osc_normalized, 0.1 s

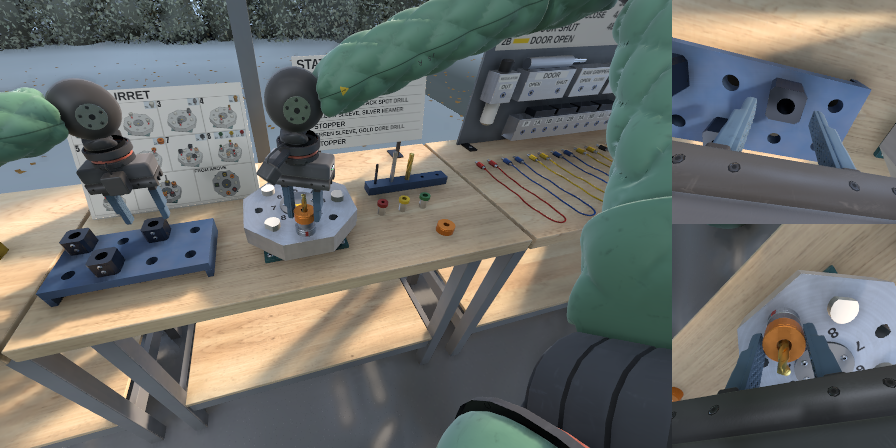R 547 -154 122, 0 0 -100, 59 81 1, 42. L 698 136 102, 0 -1 -100, -16 -99 1, 58. Base. Camera 138 -35 458, 69 -32 -65, -41 -91 0

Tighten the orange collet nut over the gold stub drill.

[0.000, 0.000, -0.006, 0.000, 0.001, -0.042, 0.42, 0.000, 0.000, 0.000, 0.000, 0.000, 0.000, -0.05, 0.000, 0.000, 0.000]
